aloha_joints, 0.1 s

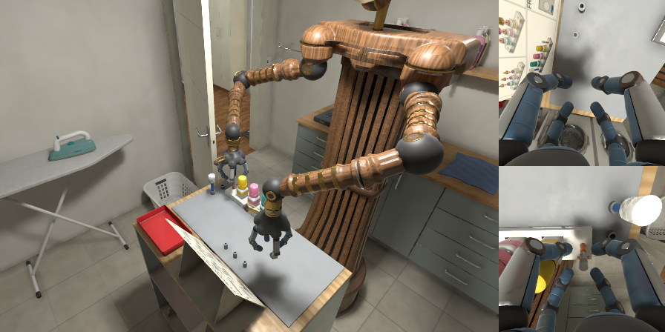R joints 84 73 -120 122 -122 75 3, 462 -395 127, 0 0 -100, -72 -69 0, 54, tips 0 -36 179, 36 0 178, 0 37 179, -37 0 179. L joints 26 92 -120 92 -89 60 -54, 688 96 193, 0 0 -100, -49 -87 0, 54, tips 0 37 178, 37 0 179, 0 -37 179, -37 0 179. Torso joints 564. Base. Camera 1236 554 1058, -56 -60 -57, -74 67 2
[0.454, 1.603, -2.097, 1.612, -1.560, 1.045, -0.936, 0.28, 0.000, 0.037, 0.178, 0.037, 0.000, 0.179, 0.000, -0.037, 0.179, -0.037, 0.000, 0.179, 1.458, 1.272, -2.103, 2.123, -2.129, 1.311, 0.056, 0.27, 0.000, -0.036, 0.179, 0.036, 0.000, 0.178, 0.000, 0.037, 0.179, -0.037, 0.000, 0.179, 0.564, 0.000, 0.000, 0.000]

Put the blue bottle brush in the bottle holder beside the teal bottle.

[0.454, 1.603, -2.097, 1.612, -1.560, 1.045, -0.936, 0.28, 0.000, 0.036, 0.178, 0.037, 0.000, 0.179, 0.000, -0.037, 0.179, -0.037, 0.000, 0.179, 1.459, 1.279, -2.097, 2.130, -2.121, 1.314, 0.057, 0.28, 0.000, -0.037, 0.179, 0.036, 0.000, 0.178, 0.000, 0.038, 0.179, -0.037, 0.000, 0.179, 0.564, 0.000, 0.000, 0.000]
